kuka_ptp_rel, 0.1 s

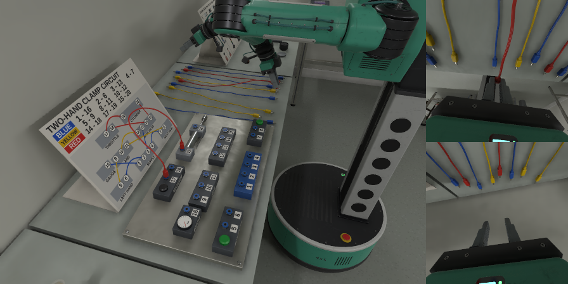R joints 101 20 -125 90 36 -52 -77, 780 -90 167, 81 1 -59, -1 100 0, 36. L joints 94 8 -118 108 112 -62 83, 350 -37 73, -41 1 -91, -8 -100 2, 12. Torso joints 657. Base. Camera 279 1095 684, 23 -73 -65, -96 -29 -1

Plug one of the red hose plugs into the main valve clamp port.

R: PTP_REL {A1 -1.66, A2 -0.76, A3 0.07, A4 -1.10, A5 -1.52, A6 -0.12, A7 1.12}
R: GRIP(38.4)
L: PTP_REL {A1 1.80, A2 -0.09, A3 -1.05, A4 2.81, A5 -4.01, A6 1.61, A7 3.61}
L: GRIP(0.0)
